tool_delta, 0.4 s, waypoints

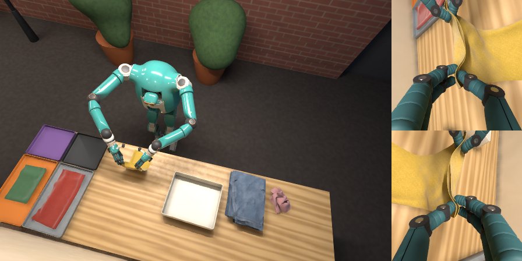R -457 1498 549, 37 70 -61, 0 -65 -76, 0, tips 0 -8 147, 12 4 146, -12 7 148. L -336 1498 523, -60 70 -38, 34 66 67, 0, tips 0 9 147, 12 -6 148, -12 -8 148. Base. Camera 2483, 5 87 48, 100 -5 0

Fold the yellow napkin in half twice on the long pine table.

R494504508498500500500t500529482i500481490m500474486 L494495508502499500501t500484492i500513494m500513494 B500500500
